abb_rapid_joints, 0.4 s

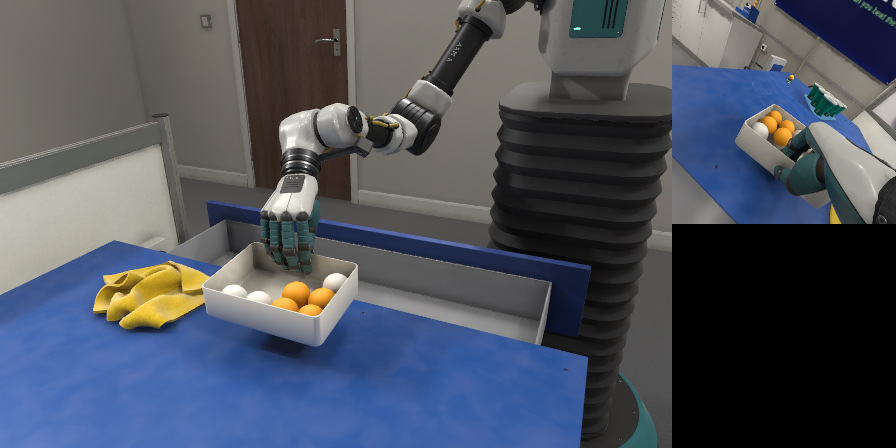R joints 24 25 86 43 -60 -17, 596 -334 223, 21 15 -97, 94 24 24, 0, tips 16 41 123, 21 54 126, 5 52 124, -13 48 121, -28 51 109. Torso joints 339. Camera 1156 29 578, -80 -44 -40, -46 88 -4
MoveAbsJ [23.8,24.6,85.7,43.3,-59.8,-17.2], vmax, fine, tool0;
g_MoveTo 0.0;
Set_thumb [16.0,41.1,123.0];
Set_index [20.9,53.7,125.7];
Set_middle [5.1,51.7,123.6];
Set_ring [-13.1,48.0,121.2];
Set_little [-28.0,50.9,109.1];
Set_torso [339.3];

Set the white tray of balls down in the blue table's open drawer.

MoveAbsJ [6.1,28.1,108.1,42.1,-60.0,-7.7], vmax, fine, tool0;
Set_thumb [18.1,73.1,105.8];
Set_index [19.0,30.5,114.1];
Set_middle [5.1,44.3,119.6];
Set_ring [-11.8,42.8,118.5];
Set_little [-27.9,50.9,109.1];
